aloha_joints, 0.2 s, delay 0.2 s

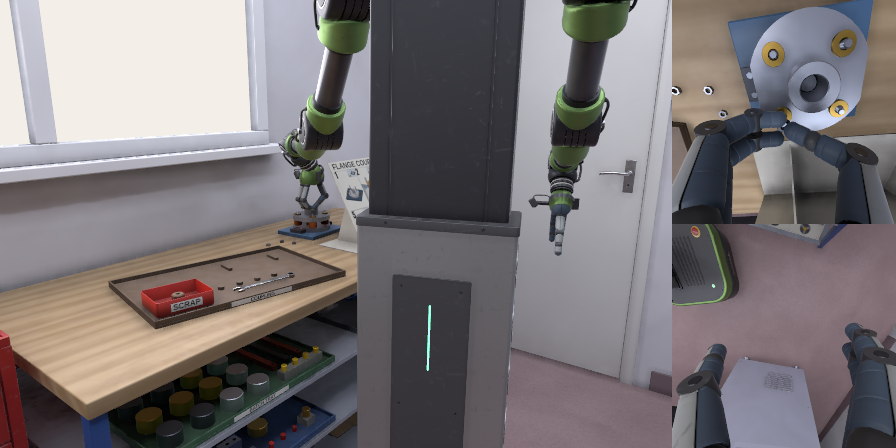R joints 0 39 37 0 -116 0, 600 -220 45, 0 0 -100, 100 0 0, 126, tips 0 -75 146, 12 74 147, -12 74 147. L joints 37 35 52 38 -72 106, 613 542 91, 0 0 -100, 87 -48 0, 0, tips 0 9 130, 12 -6 131, -12 -6 131. Torso joints 816. Base. Camera -929 -129 436, 91 35 -23, 35 -94 -1
[0.651, 0.615, 0.900, 0.670, -1.265, 1.859, 0.00, 0.000, 0.009, 0.130, 0.012, -0.006, 0.131, -0.012, -0.006, 0.131, 0.001, 0.678, 0.647, -0.001, -2.022, -0.001, 1.00, 0.000, -0.075, 0.146, 0.012, 0.074, 0.147, -0.012, 0.074, 0.147, 0.816, 0.000, 0.000, 0.000]

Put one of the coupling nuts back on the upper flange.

[0.652, 0.620, 0.882, 0.673, -1.253, 1.850, 0.00, 0.000, 0.000, 0.124, 0.012, 0.000, 0.127, -0.012, 0.000, 0.127, 0.001, 0.679, 0.645, -0.001, -2.021, -0.001, 1.00, 0.000, -0.075, 0.146, 0.012, 0.074, 0.147, -0.012, 0.074, 0.147, 0.816, 0.000, 0.000, 0.000]
